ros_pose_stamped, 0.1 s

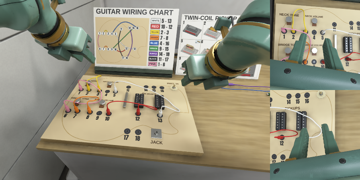R 493 -161 178, 57 6 -82, 11 -99 0, 26. L 560 153 216, 59 -17 -79, -27 -96 0, 32. Base. Head 0 41. Camera 190 0 409, 75 0 -66, 0 -100 0
right_pose: {position: {x: 0.4927, y: -0.1611, z: 0.1779}, orientation: {x: -0.952, y: -0.051, z: -0.301, w: 0.018}}
right_gripper: {position: 0.0261}
left_pose: {position: {x: 0.5600, y: 0.1526, z: 0.2164}, orientation: {x: 0.938, y: -0.127, z: 0.319, w: 0.046}}
left_gripper: {position: 0.0322}
base: {forward: 0.0000, left: 0.0000, turn_left: 0.000}
head: {pan: 0.001, tilt: 0.716}

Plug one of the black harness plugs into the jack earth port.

right_pose: {position: {x: 0.4963, y: -0.1671, z: 0.1854}, orientation: {x: -0.952, y: -0.052, z: -0.301, w: 0.018}}
right_gripper: {position: 0.0301}
left_pose: {position: {x: 0.5602, y: 0.1526, z: 0.2162}, orientation: {x: 0.938, y: -0.127, z: 0.319, w: 0.045}}
base: {forward: 0.0001, left: 0.0001, turn_left: 0.000}
